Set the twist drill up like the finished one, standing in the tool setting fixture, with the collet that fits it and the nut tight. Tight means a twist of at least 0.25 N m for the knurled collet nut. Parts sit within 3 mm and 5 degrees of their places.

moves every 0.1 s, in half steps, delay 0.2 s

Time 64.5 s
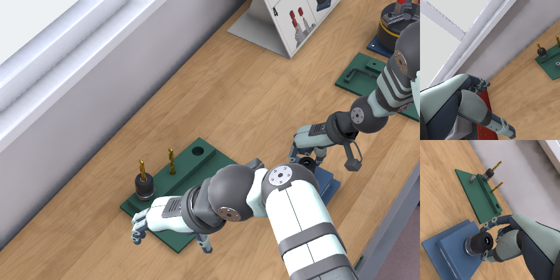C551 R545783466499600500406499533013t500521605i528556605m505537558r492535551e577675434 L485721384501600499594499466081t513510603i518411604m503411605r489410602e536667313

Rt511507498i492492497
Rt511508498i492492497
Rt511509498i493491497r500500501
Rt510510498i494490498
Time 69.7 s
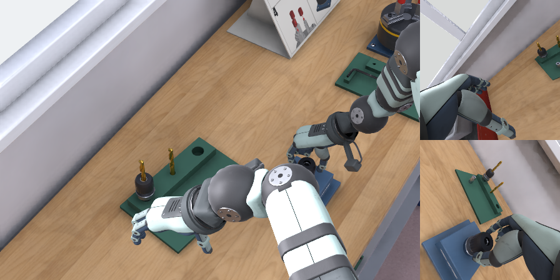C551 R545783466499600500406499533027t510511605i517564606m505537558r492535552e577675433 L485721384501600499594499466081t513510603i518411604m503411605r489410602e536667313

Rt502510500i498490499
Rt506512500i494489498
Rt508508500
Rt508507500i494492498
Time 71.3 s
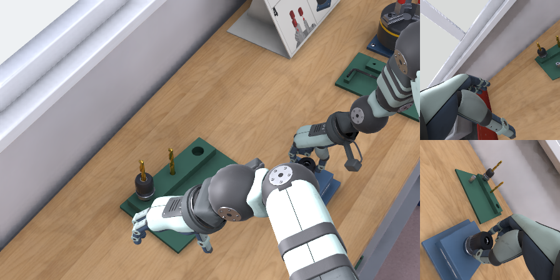C551 R545783466499600500406499533023t515514605i512561606m506537558r492535552e577675434 L485721384500600499594499466081t513510603i518411604m503411605r489410602e536667313

Rt484503500i515497500
Rt484506500i515494500
Rt491508500i509493500
Rt500510500i501491499
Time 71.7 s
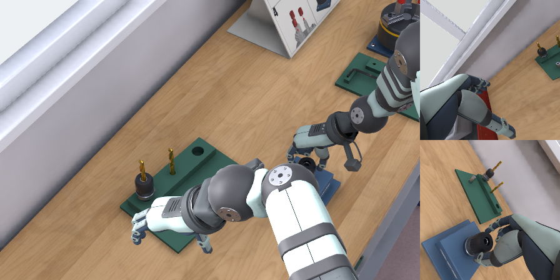C551 R545783466499600500406499533026t506512605i521563606m505537558r492535552e577675433 L485721384501600499594499466081t513510603i518411604m503411605r489410602e536667313

Rt506512499i495489498
Rt507511499i494489498
Rt508507500i494491498
Rt509506500i494492498
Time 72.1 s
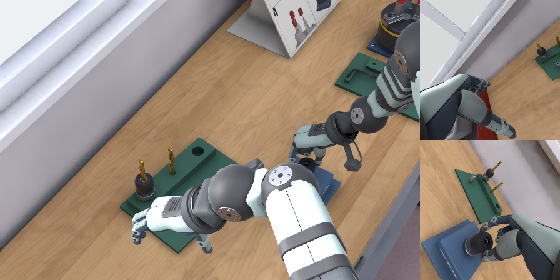C551 R545783466499600501406499533014t499520605i529556605m505537558r492535552e577675434 L485721384501600499594499466081t513510603i518411604m503411605r489410602e536667313

Rt510506499i493493497
Rt511506499i492493497
Rt512507498i492492497
Rt512508499i492492498
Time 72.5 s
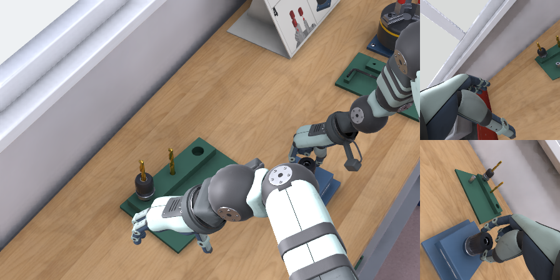C551 R545783466499600500406499533015t501520605i526557606m505537558r492535552e577675434 L485721384501600499594499466081t513510603i518411604m503411605r489410602e536667313

Rt511509498i493491498
Rt510510498i495490498
hold
Rt504498500i498502500
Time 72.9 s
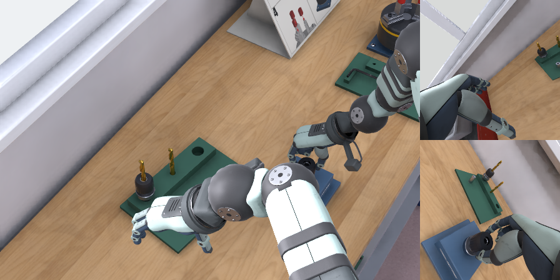C551 R545783466499600500406499533020t510516605i516560606m505537558r492535552e577675434 L485721384501600499594499466081t513510603i518411604m503411605r489410602e536667313

Rt502495500i498505500
Rt500496500i500504500
Rt494498500i507502500
Rt487501500i514498500
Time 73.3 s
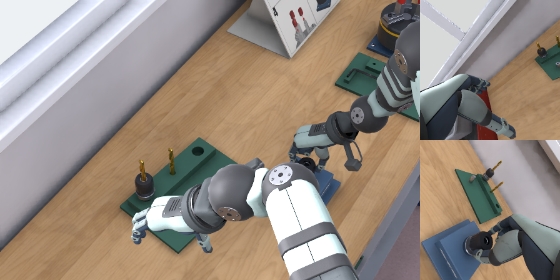C551 R545783466499600500406499533024t515513605i512562606m506537558r492535552e577675434 L485721384500600499594499466081t513510603i518411604m503411605r489410602e536667313

Rt483505500i516495500
Rt488507500i511494500
Rt496509500i503492499
Rt504511499i497490498
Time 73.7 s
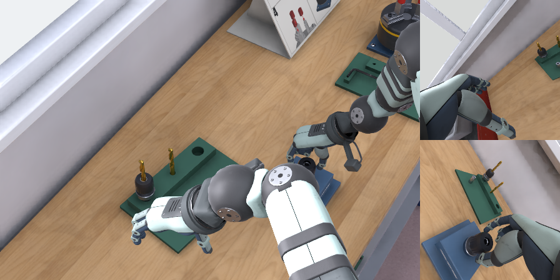C551 R545783466499600500406499533024t503513605i525562606m505537558r492535552e577675433 L485721384501600499594499466081t513510603i518411604m503411605r489410602e536667313

Rt507512499i494489498
Rt508507500
Rt508506500i494492498
Rt509506500i494493498
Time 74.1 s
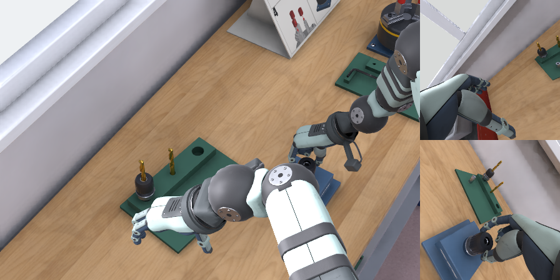C551 R545783466499600500406499533013t499521605i528555605m505537558r492535552e577675434 L485721384501600499594499466081t513510603i518411604m503411605r489410602e536667313

Rt510506499i493493497
Rt511507498i492493497
Rt511508498i492492497
Rt511509498i493491498
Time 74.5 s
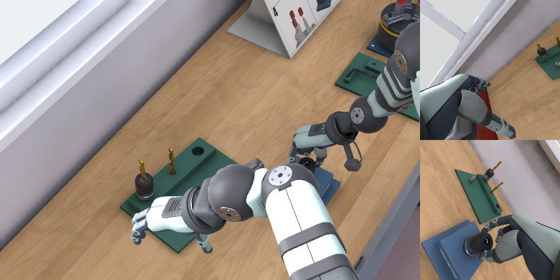C551 R545783466499600500406499533016t503518605i524557606m505537558r492535552e577675434 L485721384501600499594499466081t513510603i518411604m503411605r489410602e536667313

Rt510510498i494491498
Rt508511498
Rt504500500i497501500
Rt502496500i498504500
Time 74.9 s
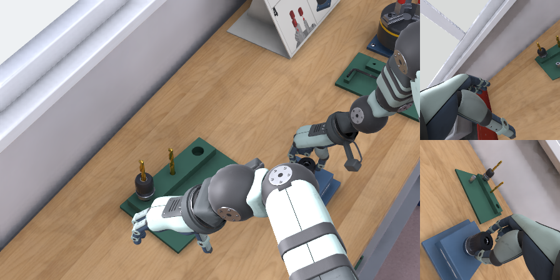C551 R545784466499600500406499533021t512515605i515560605m505537558r492535552e577675434 L485721384501600499594499466081t513510603i518411604m503411605r489410602e536667313

R500498497t501496500i499505500
Rt496497500i504503500
Rt489500500i511500500
Rt484504500i516496500
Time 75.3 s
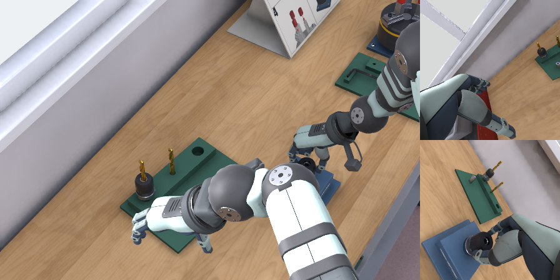C551 R545783466499600500406499533025t516512605i511563605m506537558r492535552e577675434 L485721384500600499594499466081t513510603i518411604m503411605r489410602e536667313

Rt485506500i514494500
Rt493508500i507493500
Rt501510500i499491499
Rt507512499i495489498
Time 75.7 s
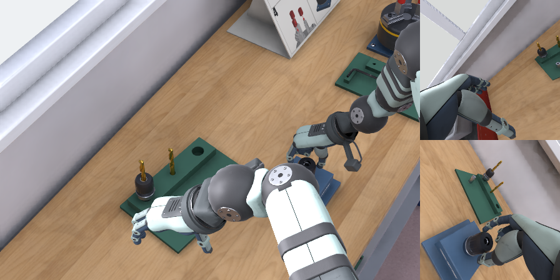C551 R545784466499600500406499533023t500514605i527561606m505537558r492535552e577675434 L485721384501600499594499466081t513510603i518411604m503411605r489410602e536667313

Rt508509500i494490498
Rt508507500i494491498
Rt509506500i494492498
Rt510506499i493492497
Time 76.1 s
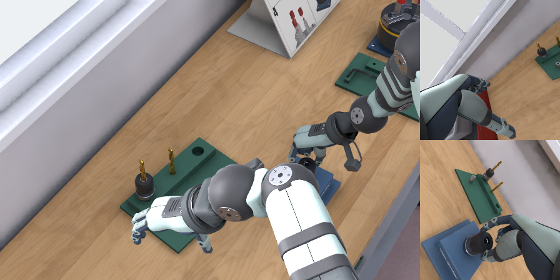C551 R545784466499600500406499533013t500521605i528556606m505537558r492535552e577675434 L485721384501600499594499466081t513510603i518411604m503411605r489410602e536667313

Rt511507498i493492497
Rt511507498i492492497
Rt511508498i492492497
Rt511509499i493491498
